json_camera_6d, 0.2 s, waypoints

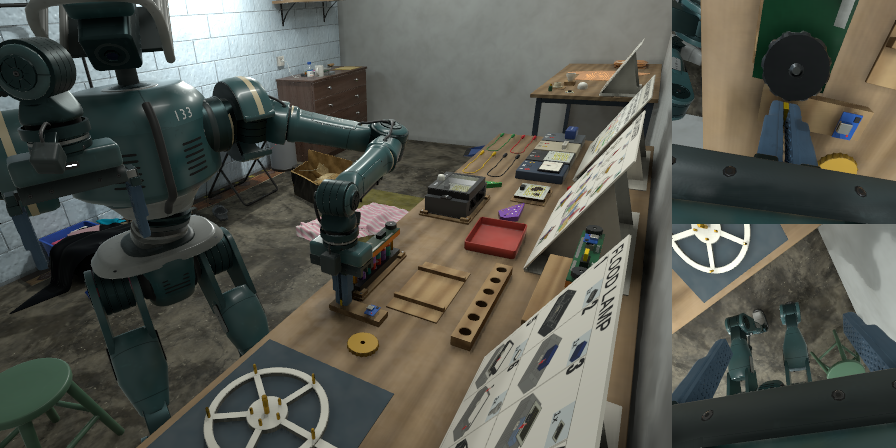R -306 23 561, 6 90 44, -80 30 -51, 110. L 15 142 856, 6 90 44, 83 20 -52, 4. Base. Camera 1328, -6 -90 -44
{"right": {"position": [-0.306, 0.023, 0.561], "rotation": [0.593, 0.318, -0.740, -0.803, 0.305, -0.512], "gripper": 0.110}, "left": {"position": [0.015, 0.142, 0.856], "rotation": [0.550, -0.395, 0.735, 0.833, 0.196, -0.518], "gripper": 0.004}, "base": [0.000, 0.000, 0.000]}

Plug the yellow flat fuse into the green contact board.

{"right": {"position": [-0.306, 0.023, 0.561], "rotation": [0.593, 0.318, -0.740, -0.803, 0.305, -0.512], "gripper": 0.110}, "left": {"position": [0.015, 0.140, 0.855], "rotation": [0.552, -0.395, 0.735, 0.832, 0.196, -0.519], "gripper": 0.000}, "base": [0.000, 0.000, 0.000]}
